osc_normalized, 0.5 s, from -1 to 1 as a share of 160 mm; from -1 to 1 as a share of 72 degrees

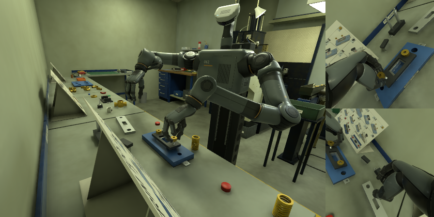R 564 -177 1037, 1 1 -100, 96 27 1, 32, tips 17 22 124, 26 71 125, 6 71 124, -13 40 67. L 585 110 939, 0 1 -100, -91 41 0, 18, tips 17 -30 123, 25 -65 125, 6 -64 125, -14 -43 56. Base. Camera 998 480 1232, -65 -69 -31, -73 68 2

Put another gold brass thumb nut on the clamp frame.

[0.000, 0.000, 0.000, 0.000, 0.000, 0.000, 0.34, 0.000, 0.000, 0.000, 0.000, 0.000, 0.000, 0.000, 0.000, 0.000, 0.000, 0.000, 0.000, -0.006, -0.017, -0.040, 0.000, 0.000, 0.000, 0.93, 0.000, 0.000, 0.000, 0.000, 0.000, 0.000, 0.000, 0.000, 0.000, 0.000, 0.000, 0.000, 0.000, 0.000, 0.000]
